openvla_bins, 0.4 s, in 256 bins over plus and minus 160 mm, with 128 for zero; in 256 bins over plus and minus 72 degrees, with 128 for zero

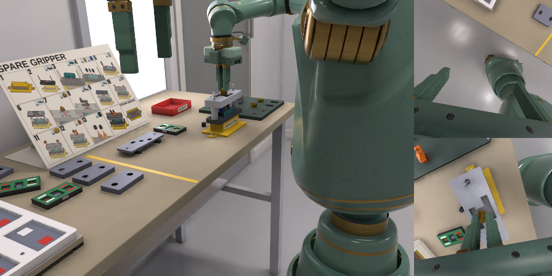R 51 -159 1187, 4 93 35, 76 20 -62, 11. L -80 -113 526, 4 93 35, 26 -35 90, 110. Base. Camera 400, -4 -93 -35

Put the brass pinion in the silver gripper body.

128 133 130 128 128 128 0 128 128 128 128 128 128 255 128 128 128
